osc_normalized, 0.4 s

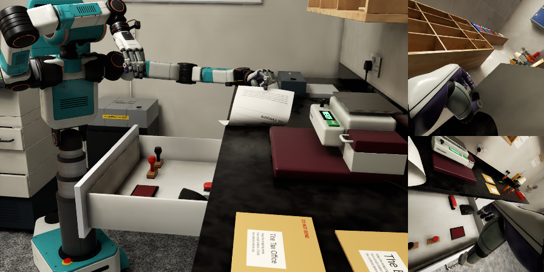R 444 86 1120, 0 0 -100, 100 0 0, 93, tips 15 -10 122, 21 103 119, 4 105 123, -13 105 119, -28 101 98. L 650 524 1037, 81 -20 -55, -53 13 -84, 0, tips 17 -39 104, 20 -52 102, 7 -33 70, -8 -29 64, -17 -31 56. Camera 1668 -584 1354, -74 59 -32, 62 79 1

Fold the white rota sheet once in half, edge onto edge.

[-0.004, -0.003, 0.002, 0.000, 0.000, -0.001, -1.00, 0.000, 0.000, 0.000, 0.000, 0.000, 0.000, 0.000, 0.000, 0.000, 0.000, 0.000, 0.000, 0.000, 0.000, 0.000, -0.147, 0.091, -0.259, -0.032, -0.053, -0.004, 0.99, 0.000, 0.000, 0.000, 0.000, 0.000, 0.000, 0.000, 0.000, 0.000, 0.000, 0.000, 0.000, 0.000, 0.000, 0.000]
